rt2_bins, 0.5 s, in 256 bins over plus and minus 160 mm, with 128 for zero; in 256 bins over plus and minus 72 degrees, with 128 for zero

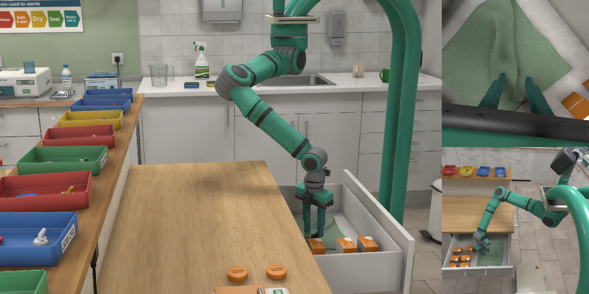R 60 504 704, -6 -8 -100, -60 80 -3, 46. Camera 502 2066 1507, -7 -95 -29, -100 8 -1

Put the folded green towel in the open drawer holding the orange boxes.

0 128 127 119 128 128 128 163
